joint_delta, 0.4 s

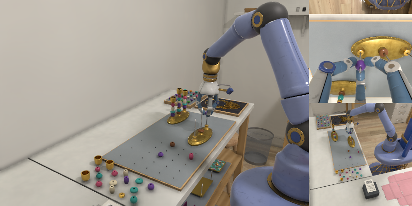R joints 35 27 -3 96 2 56 -98, 442 -288 922, 0 0 -100, 51 86 0, 17, tips 0 -17 147, 14 8 146, -14 8 146. Torso joints 479. Base. Camera 92 715 1330, 50 -80 -33, -85 -53 0

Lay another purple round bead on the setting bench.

R499468500469497564503485t500505498i493497497m506496497 B500500500
